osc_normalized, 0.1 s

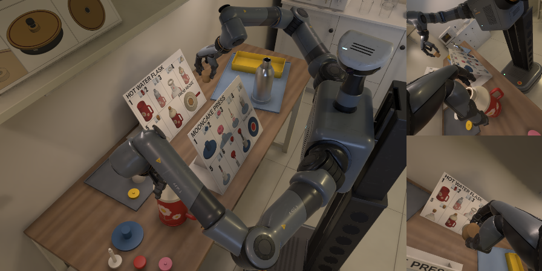R 543 -162 343, 0 0 -100, 95 -32 0, 31, tips 17 21 123, 26 69 125, 6 69 125, -14 42 57. L 486 341 300, 0 0 -100, 25 97 0, 85, tips 17 4 123, 28 -98 125, 6 -97 125, -13 -40 67. Base. Camera 212 836 1055, 23 -67 -71, -95 -33 0

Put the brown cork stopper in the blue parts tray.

[0.007, -0.145, 0.008, 0.001, 0.013, -0.087, 0.66, 0.002, -0.006, 0.001, 0.000, 0.000, 0.000, 0.000, 0.011, 0.005, 0.000, 0.000, 0.000, 0.020, -0.041, -0.003, -0.001, 0.000, -0.110, -0.77, 0.000, 0.000, 0.000, 0.000, 0.000, 0.000, 0.000, 0.000, 0.000, 0.000, 0.000, 0.000, 0.000, 0.000, 0.000]
